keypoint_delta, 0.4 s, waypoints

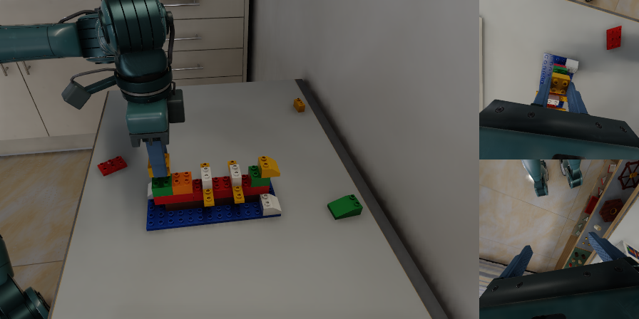R -529 178 121, 0 100 0, 74 0 68, 110. L -116 347 391, 0 100 1, -15 -1 99, 30. Base. Camera 463, 1 66 75, 100 -2 0

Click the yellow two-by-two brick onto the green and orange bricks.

R500500500 L500514500502499490499499508 B500500500
